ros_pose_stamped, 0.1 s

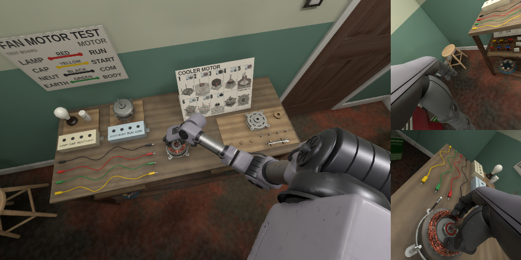R 458 -272 82, 0 0 -100, 82 57 0, 48, tips 15 15 124, 23 75 125, 5 80 126, -11 40 66, -27 38 59. L 265 414 197, 0 0 -100, -99 -14 0, 96, tips 15 12 123, 26 -105 124, 5 -106 125, -16 -106 122, -40 -102 103. Base. Head -57 65. Camera 193 -51 953, 23 -35 -91, -84 -54 0
right_pose: {position: {x: 0.4578, y: -0.2717, z: 0.0823}, orientation: {x: 0.462, y: 0.887, z: 0.000, w: 0.002}}
right_gripper: {position: 0.0479}
right_thumb: {thumb_x: 0.0146, thumb_y: 0.0151, thumb_z: 0.1240}
right_index: {index_x: 0.0230, index_y: 0.0753, index_z: 0.1255}
right_middle: {middle_x: 0.0050, middle_y: 0.0805, middle_z: 0.1259}
right_ring: {ring_x: -0.0113, ring_y: 0.0402, ring_z: 0.0656}
right_little: {little_x: -0.0271, little_y: 0.0376, little_z: 0.0591}
left_pose: {position: {x: 0.2653, y: 0.4144, z: 0.1974}, orientation: {x: 0.755, y: -0.656, z: -0.001, w: 0.001}}
left_gripper: {position: 0.0960}
left_thumb: {thumb_x: 0.0150, thumb_y: 0.0120, thumb_z: 0.1231}
left_index: {index_x: 0.0259, index_y: -0.1055, index_z: 0.1244}
left_middle: {middle_x: 0.0050, middle_y: -0.1062, middle_z: 0.1253}
left_ring: {ring_x: -0.0161, ring_y: -0.1063, ring_z: 0.1217}
left_little: {little_x: -0.0397, little_y: -0.1020, little_z: 0.1032}
base: {forward: 0.0000, left: 0.0000, turn_left: 0.000}
head: {pan: -0.995, tilt: 1.134}

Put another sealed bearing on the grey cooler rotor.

right_pose: {position: {x: 0.4583, y: -0.2726, z: 0.1103}, orientation: {x: 0.461, y: 0.887, z: -0.001, w: 0.002}}
right_gripper: {position: 0.0463}
right_thumb: {thumb_x: 0.0146, thumb_y: 0.0191, thumb_z: 0.1240}
right_index: {index_x: 0.0230, index_y: 0.0743, index_z: 0.1255}
right_middle: {middle_x: 0.0050, middle_y: 0.0775, middle_z: 0.1259}
right_ring: {ring_x: -0.0115, ring_y: 0.0399, ring_z: 0.0655}
right_little: {little_x: -0.0274, little_y: 0.0379, little_z: 0.0588}
left_pose: {position: {x: 0.2654, y: 0.4142, z: 0.1975}, orientation: {x: 0.755, y: -0.656, z: -0.001, w: 0.001}}
left_thumb: {thumb_x: 0.0150, thumb_y: 0.0119, thumb_z: 0.1231}
left_index: {index_x: 0.0259, index_y: -0.1054, index_z: 0.1244}
base: {forward: 0.0001, left: 0.0002, turn_left: 0.000}
